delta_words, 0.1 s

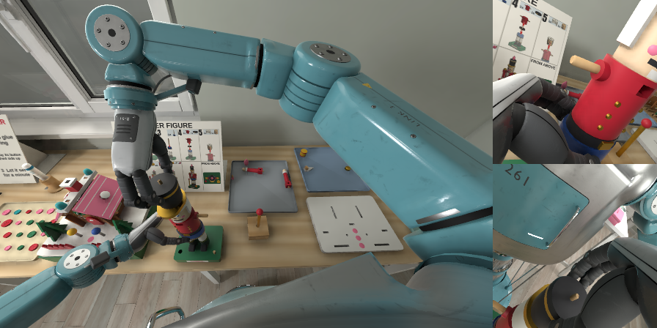R -160 257 176, 1 100 -1, -7 -1 -100, 45, tips 15 16 124, 24 76 125, 6 75 125. L -167 469 177, 94 35 -1, -1 0 -100, 45, tips 14 -16 124, 24 -77 125, 7 -76 125. Base. Head -16 48. Camera 623, 0 74 67, 100 0 0

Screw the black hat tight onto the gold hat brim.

R right 0 tipaway 1 cw 10 close 14t502526494i498486498m500485496 L right 0 close 14t502484498i499507499m500508498
